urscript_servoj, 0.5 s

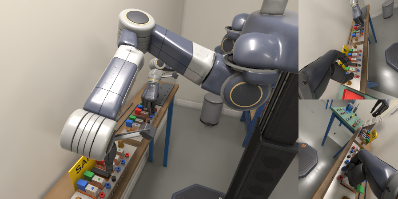R joints 43 45 -76 96 75 -81 -52, 405 -56 52, 0 0 -100, -8 100 0, 0, tips 21 44 80, 17 46 124, 6 44 74, -10 40 66, -22 39 60. L joints 5 108 107 97 -90 -105 -152, 368 395 179, 0 0 -100, -57 82 0, 27, tips 15 -26 124, 24 -67 125, 6 -67 125, -10 -40 66, -21 -39 59. Torso joints 679. Base. Camera 156 661 581, 30 -80 -52, -93 -36 2
servoj([0.7574, 0.7921, -1.3299, 1.6770, 1.3025, -1.4141, -0.9033]) # right
rq_move(255) # right
set_thumb([0.021, 0.044, 0.080]) # right
set_index([0.017, 0.046, 0.124]) # right
set_middle([0.006, 0.044, 0.074]) # right
set_ring([-0.010, 0.040, 0.066]) # right
set_little([-0.022, 0.039, 0.060]) # right
servoj([0.0922, 1.8862, 1.8680, 1.6852, -1.5637, -1.8284, -2.6505]) # left
rq_move(184) # left
set_thumb([0.015, -0.026, 0.124]) # left
set_index([0.024, -0.067, 0.125]) # left
set_middle([0.006, -0.067, 0.125]) # left
set_ring([-0.010, -0.040, 0.066]) # left
set_little([-0.021, -0.039, 0.059]) # left
set_torso([0.679])
set_base([0.000, 0.000, 0.0000])

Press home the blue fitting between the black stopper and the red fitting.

servoj([0.5104, 0.8489, -1.2955, 1.6442, 1.2594, -1.3290, -0.7136]) # right
set_thumb([0.021, 0.044, 0.081]) # right
set_index([0.017, 0.048, 0.124]) # right
set_middle([0.006, 0.043, 0.075]) # right
servoj([0.0918, 1.8876, 1.8667, 1.6880, -1.5649, -1.8294, -2.6528]) # left
rq_move(183) # left
set_ring([-0.010, -0.040, 0.065]) # left
set_base([0.000, 0.000, 0.0001])
